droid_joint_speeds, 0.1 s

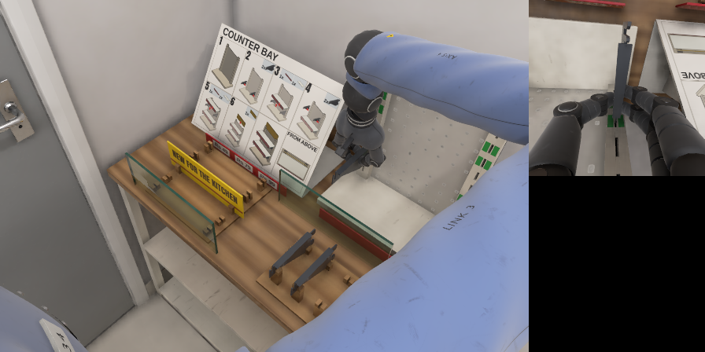R joints 99 17 -116 90 -58 -8 75, 890 17 126, 31 6 -95, 3 100 7, 1, tips 0 -12 176, 15 11 178, -15 12 178. Torso joints 680. Camera 152 -312 934, 50 43 -75, 65 -76 0

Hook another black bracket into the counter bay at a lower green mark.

[0.00, 0.00, 0.00, 0.00, 0.00, 0.00, 0.00, 0.93, 0.000, -0.037, 0.009, 0.000, 0.048, 0.009, 0.000, 0.028, 0.009, 0.000]
